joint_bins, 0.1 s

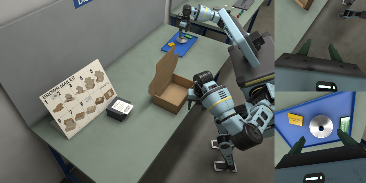R joints 144 78 -101 76 92 -100 25, 479 -610 92, 0 1 -100, -46 -89 -1, 108. L joints 145 60 -83 112 111 -109 -34, 440 300 191, -1 0 -100, -100 2 1, 60. Torso joints 304. Base. Camera 641 1089 1102, 10 -69 -72, -99 -13 -2

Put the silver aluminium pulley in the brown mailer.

120 128 127 124 128 137 124 250 128 128 128 128 128 128 128 139 128 128 128 128
